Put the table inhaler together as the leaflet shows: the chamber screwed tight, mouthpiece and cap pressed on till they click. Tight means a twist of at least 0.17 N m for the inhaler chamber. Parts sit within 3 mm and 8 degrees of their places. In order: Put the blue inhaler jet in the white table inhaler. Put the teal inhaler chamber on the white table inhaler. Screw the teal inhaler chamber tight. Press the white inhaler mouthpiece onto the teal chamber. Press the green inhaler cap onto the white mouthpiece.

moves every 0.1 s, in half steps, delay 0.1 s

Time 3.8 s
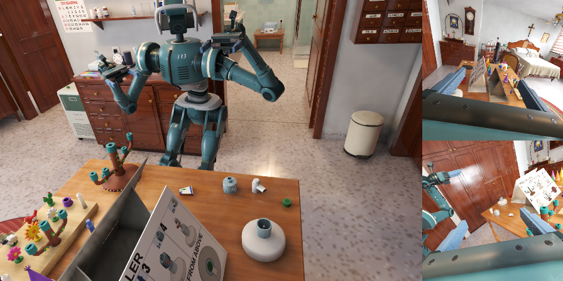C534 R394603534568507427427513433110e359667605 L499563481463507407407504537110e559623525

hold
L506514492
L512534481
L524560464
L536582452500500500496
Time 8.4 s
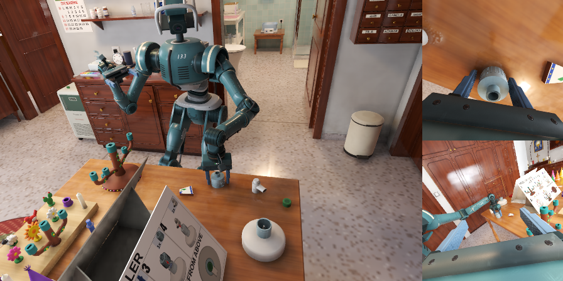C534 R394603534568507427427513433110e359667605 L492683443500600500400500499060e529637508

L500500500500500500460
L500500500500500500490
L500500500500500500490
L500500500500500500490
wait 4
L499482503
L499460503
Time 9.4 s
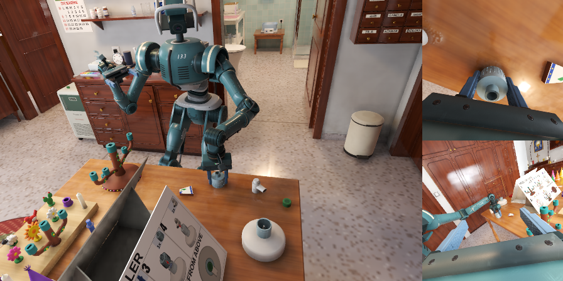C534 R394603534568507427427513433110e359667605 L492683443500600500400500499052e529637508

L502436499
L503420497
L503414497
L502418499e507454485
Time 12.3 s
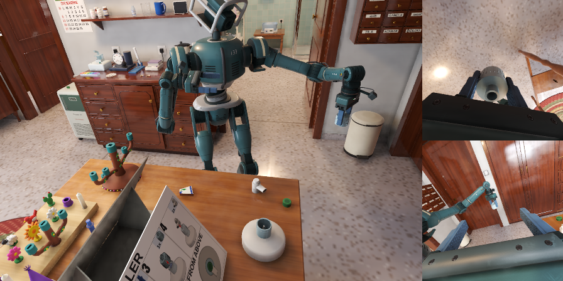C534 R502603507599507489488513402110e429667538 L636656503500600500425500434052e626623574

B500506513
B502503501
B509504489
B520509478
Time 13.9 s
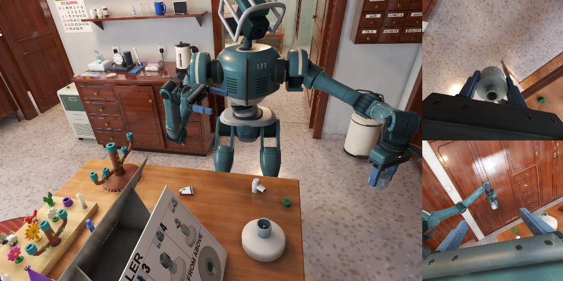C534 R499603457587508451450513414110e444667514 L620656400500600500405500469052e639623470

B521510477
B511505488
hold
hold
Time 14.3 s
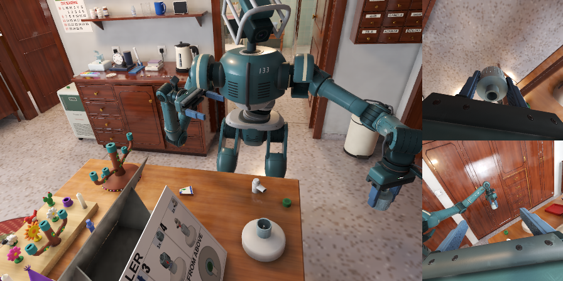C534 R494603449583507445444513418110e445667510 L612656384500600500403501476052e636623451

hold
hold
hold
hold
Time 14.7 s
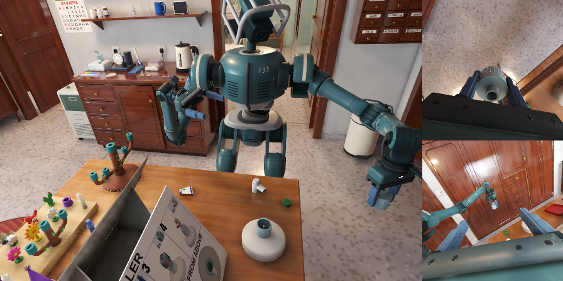C534 R494603449583507445444513418110e445667511 L612656384500600500403500476052e636623452

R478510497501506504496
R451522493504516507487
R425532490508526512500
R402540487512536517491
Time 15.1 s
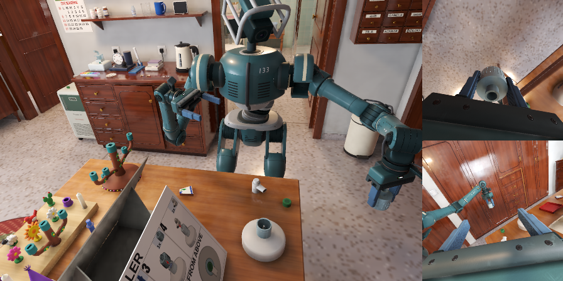C534 R489605449579510440439513422097e443667514 L612656384500600500403500476052e636623451

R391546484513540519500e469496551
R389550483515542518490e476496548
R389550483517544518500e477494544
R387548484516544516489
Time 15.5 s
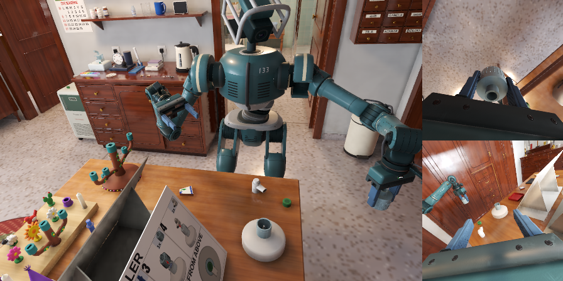C534 R466615445557526422418510444079e436666525 L612656384500600500403500476052e636623451

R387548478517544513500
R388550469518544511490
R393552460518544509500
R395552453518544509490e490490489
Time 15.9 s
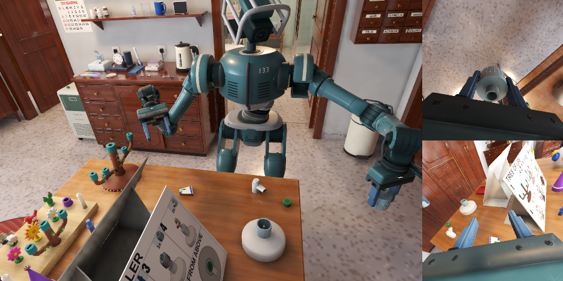C534 R441626440525541413403506475060e431664532 L612655384500600500403500476052e636623451

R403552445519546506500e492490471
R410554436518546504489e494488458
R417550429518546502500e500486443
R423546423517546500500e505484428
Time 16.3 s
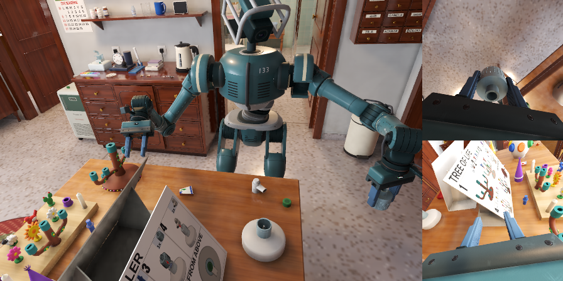C534 R419637428494554416400503509041e429662526 L612656384500600500403500476052e636623451

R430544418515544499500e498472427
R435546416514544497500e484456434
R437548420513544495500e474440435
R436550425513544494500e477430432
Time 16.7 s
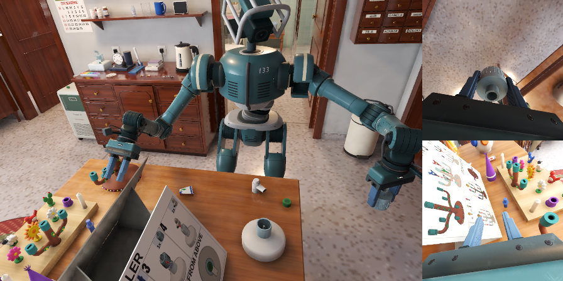C534 R403648411468564430409500542040e428655511 L612656384500600500403500476052e636623451

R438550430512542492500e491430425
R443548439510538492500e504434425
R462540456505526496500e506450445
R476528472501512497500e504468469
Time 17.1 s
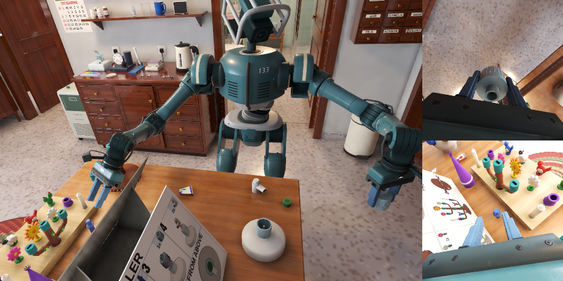C534 R389659397453573450427499568040e425640496 L612656384500600500403500476052e636623451

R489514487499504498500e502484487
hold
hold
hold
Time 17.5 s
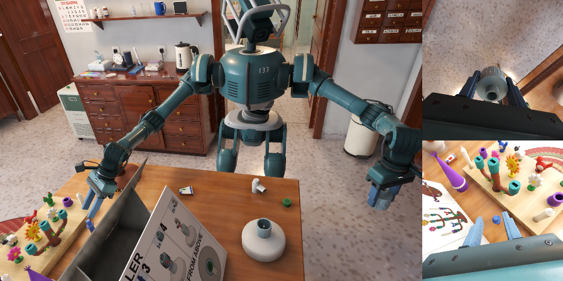C534 R385663393451573453431500572040e426636492 L611655384500600500403500476052e636623451

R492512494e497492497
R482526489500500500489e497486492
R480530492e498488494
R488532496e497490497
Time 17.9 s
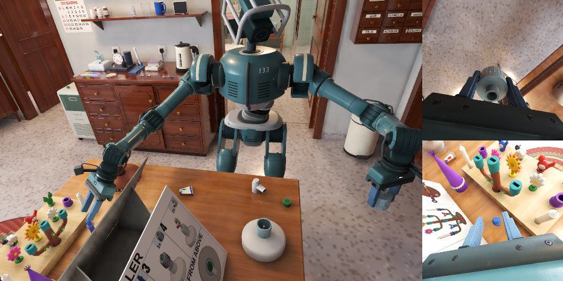C534 R383666392451573453431500572039e426635491 L612656384500600500403500476052e636623451

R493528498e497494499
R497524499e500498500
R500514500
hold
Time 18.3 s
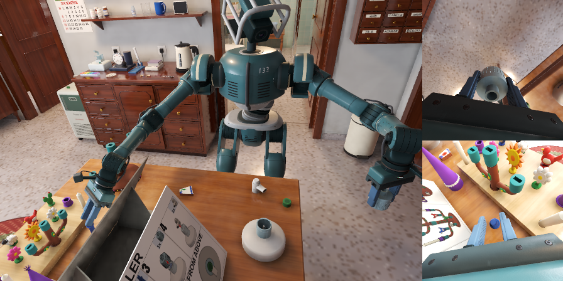C534 R382672391451573453431500572029e425633490 L611656384500600500403500476052e636623451

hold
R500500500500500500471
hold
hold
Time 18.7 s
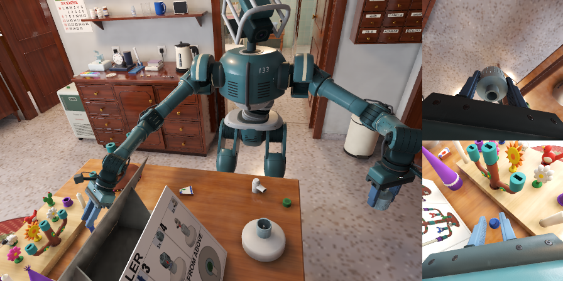C534 R382673391451573453431500572023e425633490 L612656384500600500403500476052e636623451

hold
hold
hold
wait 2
R500474500e488482502
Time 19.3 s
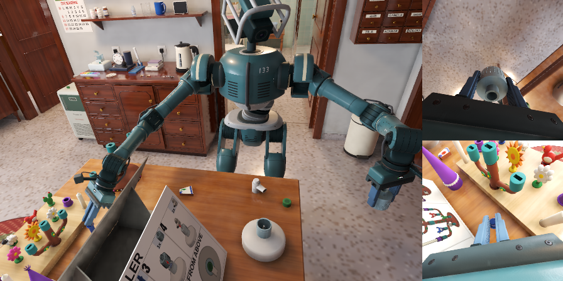C534 R382673391451573453431500572012e425633490 L612656384500600500403500476052e636623451

R499444498500496500500e475462507
R497416499500490500500e469450508
R500398500500486500500
R510386503500484500500
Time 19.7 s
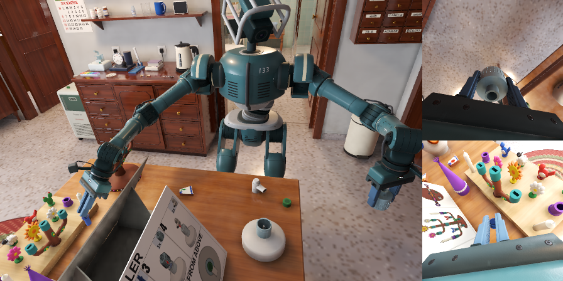C534 R381659391453573451427499569012e421627492 L612655384500600500403500476052e636623451

R520386510500482500500
R539394521500482500500
R560408532502480499500
R579432545502480499500
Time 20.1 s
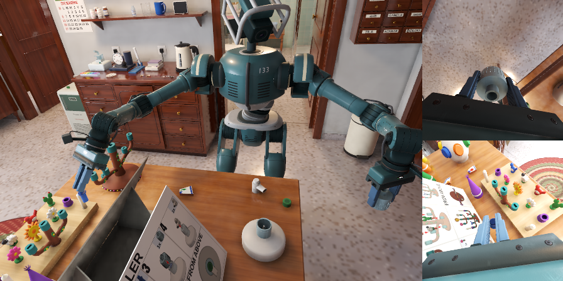C534 R388635394460573445419499558012e416618495 L612656384500600500403500476052e636623451

R591454556499482498500
R599478559499482498500
R604492562502482499500
R606500563502482499500
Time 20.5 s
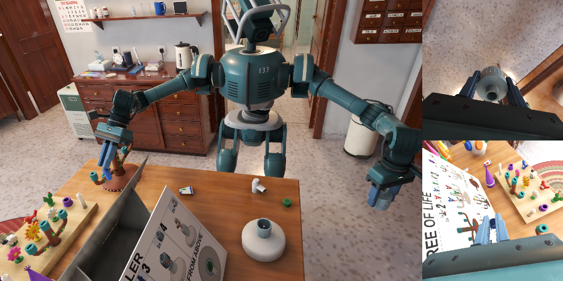C534 R408626407468573439411499546012e410617505 L612656384500600500403500476052e636623451

R606502563501480497500
R606502561501480497500
R606502557502482499500
R612504544502482499500
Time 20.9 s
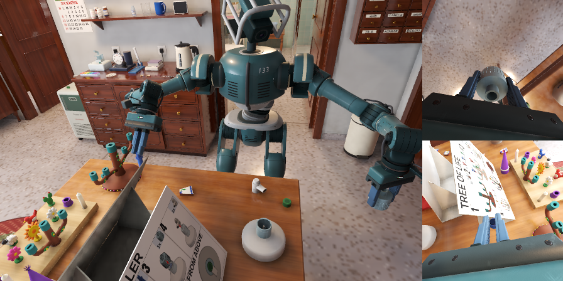C534 R432625420477573435405499532012e407619512 L611655384500600500403500476052e636623451

R620506529501480497500
R622504505501480497500
R621504482500482500500
R615504459500482500500
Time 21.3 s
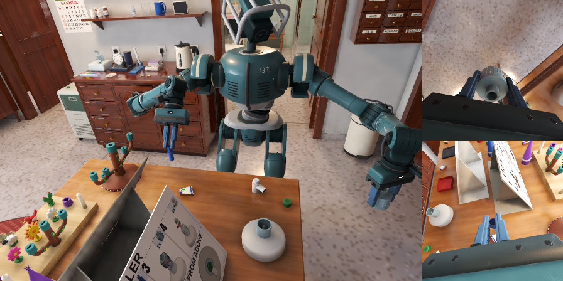C534 R457626425487573433402499518012e411621504 L611655384500600500403500476052e636623451

R606502440499480498500
R596502427499480498500
R588502419500480500500
R587498415498480501500
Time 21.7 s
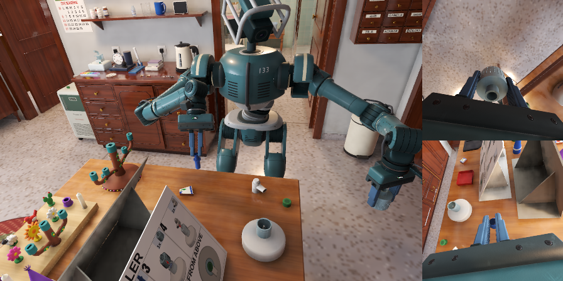C534 R480627411497574433400499504012e424622486 L612655384500600500403500476052e636623451

R588496417497482499500
R591500420497482499500
R594508421497482499500
R594522428499480498500
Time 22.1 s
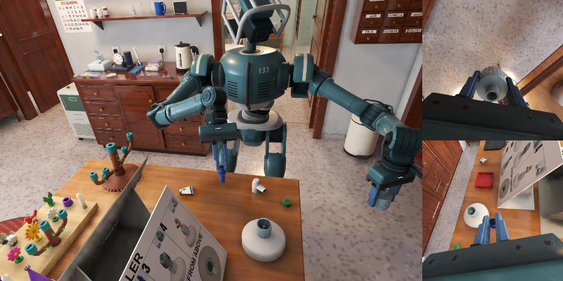C534 R498626395505574433400499492012e440619472 L612655384500600500403500476052e636623451

R591538439500480500500
R580560462497482499500
R566578482497484499500
R540572493497490499500
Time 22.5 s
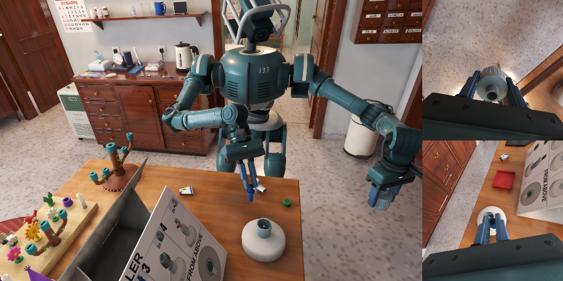C534 R519637382516574434403499476012e456620466 L612656384500600500403500476052e636623451

R518550498499494498500
R504526501
hold
hold
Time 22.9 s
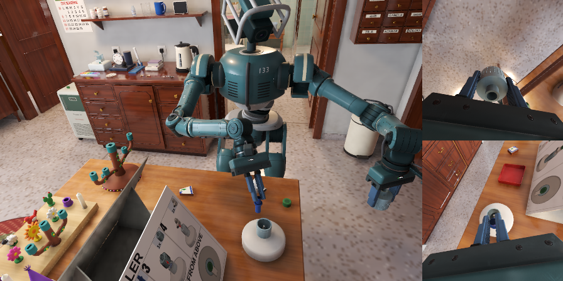C534 R523646382519573434404500472012e459625467 L611656384500600500403500476052e636623451

hold
R506506479
R514510459
R515516459
R512522466
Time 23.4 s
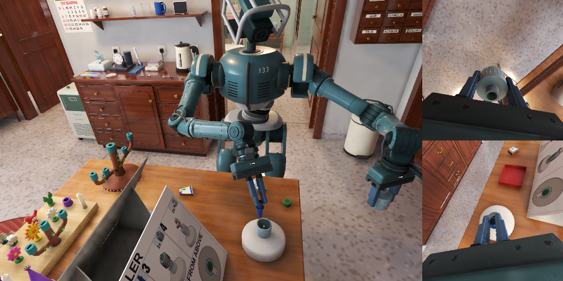C534 R525647378519573435404500472012e463625465 L611655384500600500403500476052e636623451

R506530479
R502536493
R500536500
R500534500
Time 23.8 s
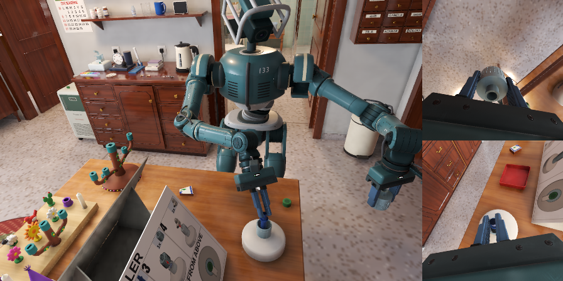C534 R526654373519573435404500472012e467626465 L612656384500600500403500476052e636623451

R499530498
R499522498501500502515
R497512499
R500504500
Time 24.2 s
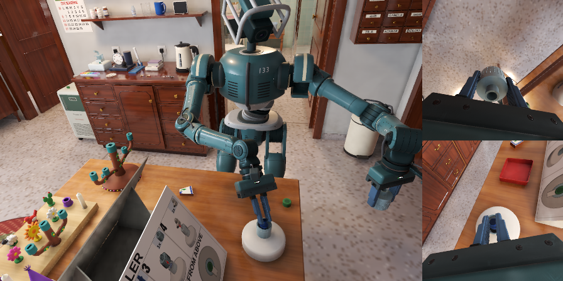C534 R526660373519573435404500472018e468628466 L612656384500600500403500476052e636623451

hold
hold
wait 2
R501478510 L476496498500486500500e493492492
R500462523500500500505 L449494494500470500500e486482484
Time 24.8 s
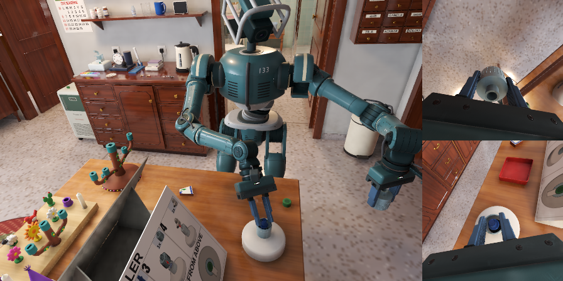C534 R526660373519573435404500472027e468629466 L612656384500600500403500476052e636623451

R498464556 L419490492500452500500e472478474
R501480589500502500511 L397490491500436500500e457478466
R501492608 L387488490500428500500e444476460
R500500612503500501506 L386488488500424500500e436480463
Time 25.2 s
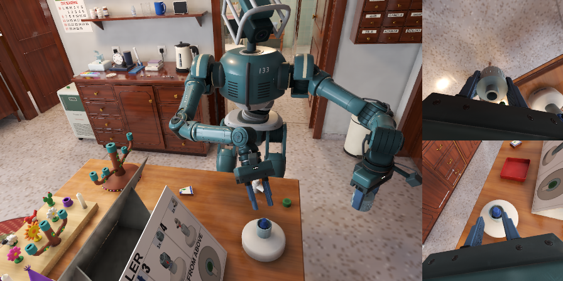C534 R527653385518573434404499472039e460629468 L595654382501600500417501444052e630619446

R501508614 L384486487500424500500e424484463
R501510614502500499503 L384486487500424500500e419480467
R498512613 L382486490498424501500e414482470
R498516613503500501500 L383486492498424501500
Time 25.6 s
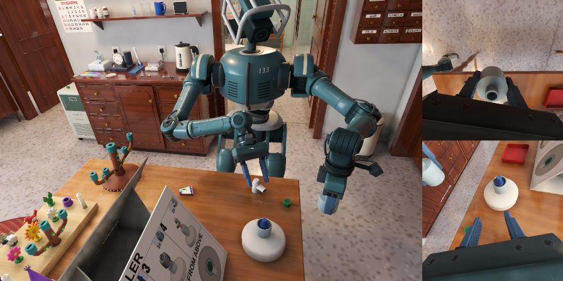C534 R527654410518573435404500472048e450635474 L570651379501600501461501408052e613614437

R500522606 L385490491500424500500
R503528590 L387494492500424500500
R505534551 L392498493498428501500
R507534514 L403502495498436501500
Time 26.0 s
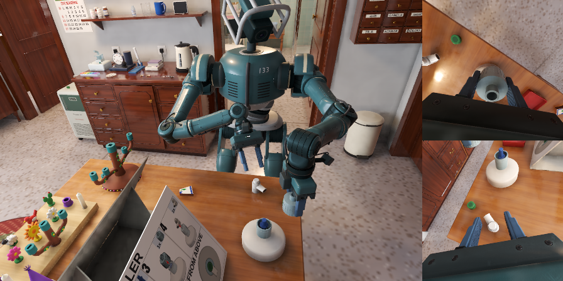C534 R526658432518574435404499472048e446641479 L544649377501600501518501402052e590611433

R504522501 L433514496500456500500
R502508499 L463520496498478501500
L486514496498492501500
L497506499
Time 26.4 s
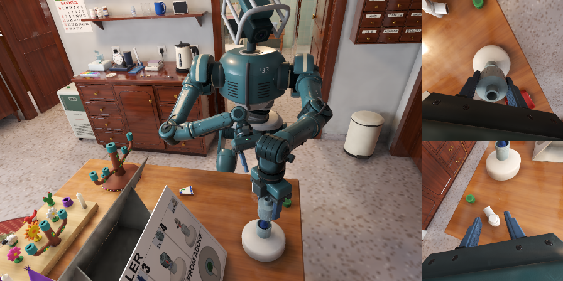C534 R527663434518574435404499473048e446644480 L529651376500600500550500414052e574608435

hold
hold
L497514499
L493528498
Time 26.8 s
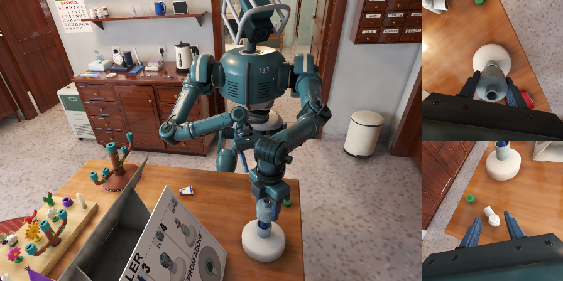C534 R527663434518574435404499472048e446644480 L528652376500600500551500414052e574608435

L493534498
L499532498501498502500
L502526499
L500518500500500500500
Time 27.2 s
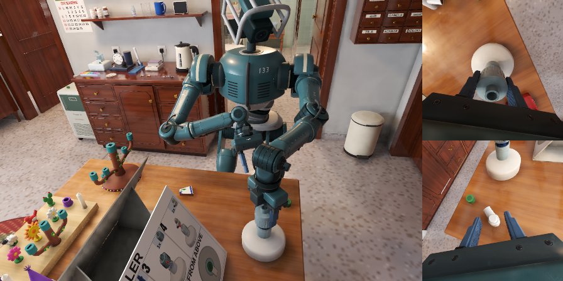C534 R527663434518574435404499473048e446644480 L527658375500600501551501414052e572611435

L498514501
L499512498500508500500
L501508496500546500500
L499506496500586500500
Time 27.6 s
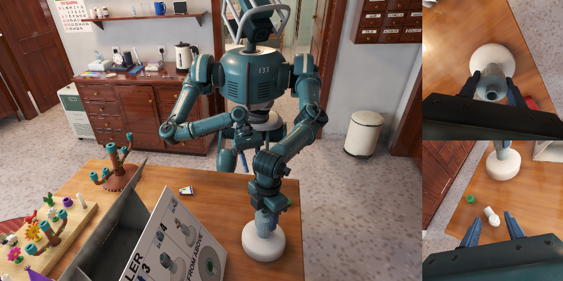C534 R527663434518574435404499472048e446644480 L527662375500600501549501413052e572613435

L498504494500604500500
L498506494500608500500
L498506494500608500500
L496506495500608500500
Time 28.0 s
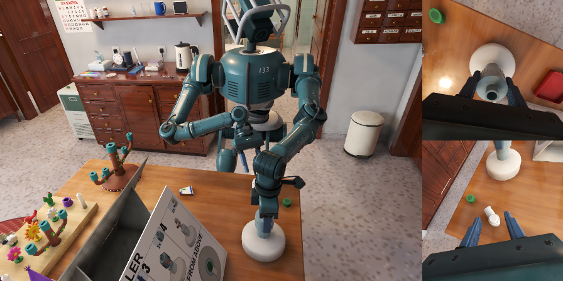C534 R527663434518574435404499472048e446644480 L527662375500600501480501402051e571611436

L496506495500608500500
L496506495500608500500
L494506496500608500500
L494506496500608500500
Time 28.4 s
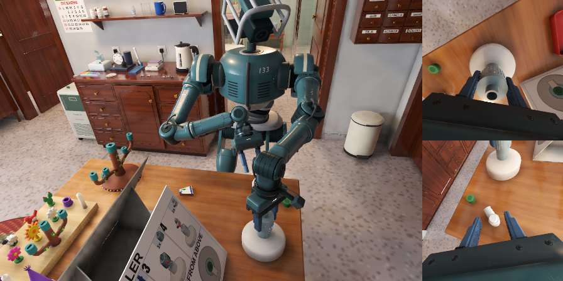C534 R527663434518574435404499472048e446644480 L527662374500600501421501439051e569610436

L494506496500608500500
L493506498498608501500
L493508498498608501500
L493508498500608500500
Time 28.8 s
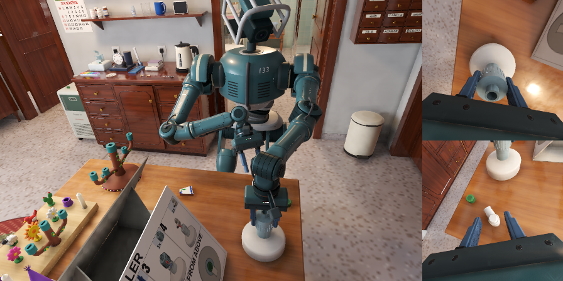C534 R527663434518574435404499472048e446644480 L526662374501600500403501526051e568609436

L494508500498608501500
L494508500498610501500
L496508501500610500500
L496508501500608500500
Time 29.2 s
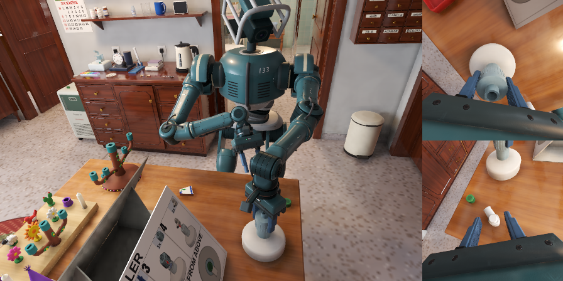C534 R527663434518574435404499472048e446644480 L525662375501600500453501588051e568609436

L497508503500608500500
L497508503500608500500
L497508503500608500500
L499508503500608500500
